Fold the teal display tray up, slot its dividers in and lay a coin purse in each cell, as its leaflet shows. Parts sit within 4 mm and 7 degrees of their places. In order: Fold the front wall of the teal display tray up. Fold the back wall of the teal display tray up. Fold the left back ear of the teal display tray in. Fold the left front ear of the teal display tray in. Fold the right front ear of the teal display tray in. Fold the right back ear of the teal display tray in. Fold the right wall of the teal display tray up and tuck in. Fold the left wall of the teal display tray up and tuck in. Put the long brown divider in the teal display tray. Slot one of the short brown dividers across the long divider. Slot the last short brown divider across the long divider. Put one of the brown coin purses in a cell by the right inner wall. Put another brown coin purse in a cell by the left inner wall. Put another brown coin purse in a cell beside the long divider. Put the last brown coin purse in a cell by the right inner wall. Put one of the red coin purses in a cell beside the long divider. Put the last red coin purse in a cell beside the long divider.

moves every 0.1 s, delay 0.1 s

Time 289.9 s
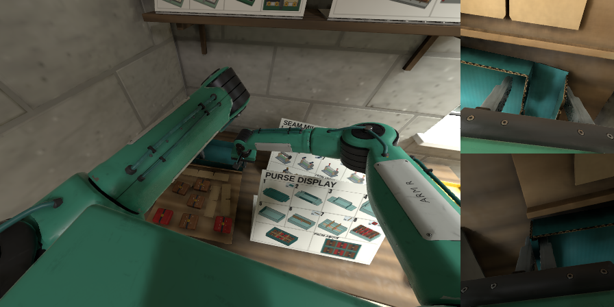C550 R518665368504599513403501523009e584570311 L455666385514599507403512523076e498548334 E517549

L506495497499500496500
L506495497499500495500
L506495497499500495500
L506494498499500495500
L506494498499501496500
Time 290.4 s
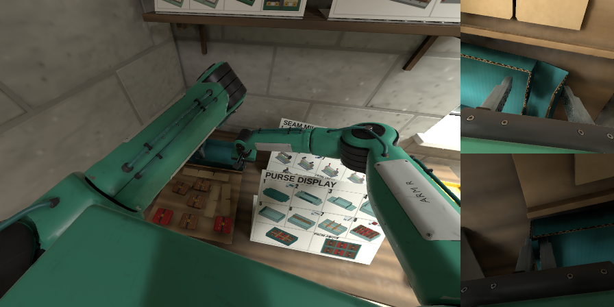C550 R518665368504599513403501523009e584570311 L456664385519598506404517522076e496546334 E517549

L506496498499501497500
hold
hold
hold
R497501499 L505497498499500497500
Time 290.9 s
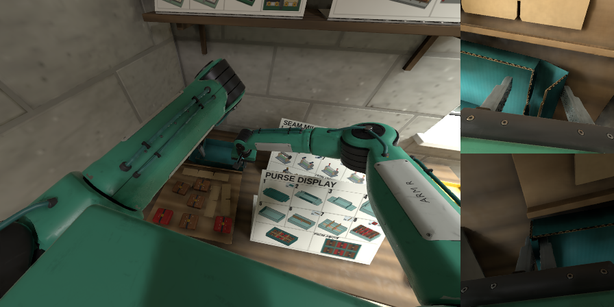C550 R518665368504599513403501523009e584570311 L456662385521598506405519523076e495545335 E517549

R496501500 L505495498499500495500
R494501500 L505494498499500495500
R493501500 L505494498499500495500
R492501500 L504494498499500495500
R491501500 L504494498
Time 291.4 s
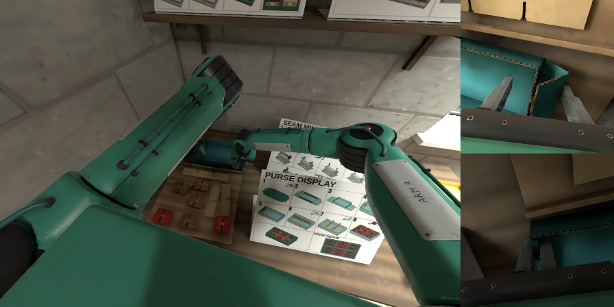C550 R518665369504599513403501523009e583570311 L457660385525597505405524522075e493543336 E517549

R491501500 L503494498499501496500
R491501500 L503495498499501496500
R492501500 L502496498499500497500
R492500500 L503496498499500498500
R494501500 L503496498499500498500
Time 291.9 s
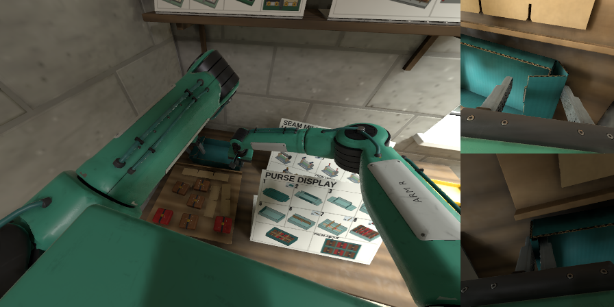C550 R514665369504599513403501523009e580571311 L457658384530595504407529522075e491541336 E517549

R494501500e492501501 L503496498
R494501500 L502497498500500498500
R493501500
R493501499
R493501500 L502498499
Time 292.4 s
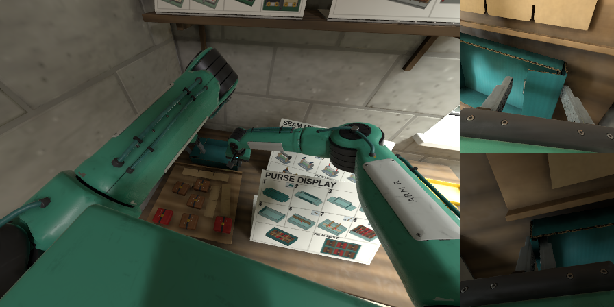C550 R512665370504599513403500523009e577571312 L458657384532595503407531522075e491540336 E517549

hold
hold
hold
L502499498499500499496
L501499498
